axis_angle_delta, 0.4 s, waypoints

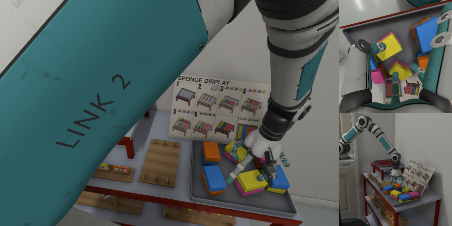R 498 -346 126, 0 1 -100, 83 55 1, 78, tips 0 -47 147, 113 -37 129, 28 38 147, -28 38 146, -112 -36 130. Base. Camera 99 -156 596, 76 20 -62, 29 -96 5

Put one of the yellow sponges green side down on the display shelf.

position: -0.4 -2.7 -3.5; rotation: -0.62 0.05 -0.78 0.5; gripper: 7.8; thumb: 0.0 0.1 0.0; index: 0.0 0.0 0.0; middle: 0.0 0.0 0.0; ring: 0.0 0.0 0.0; little: 0.0 0.0 0.0
base: 0.0 0.0 0.0
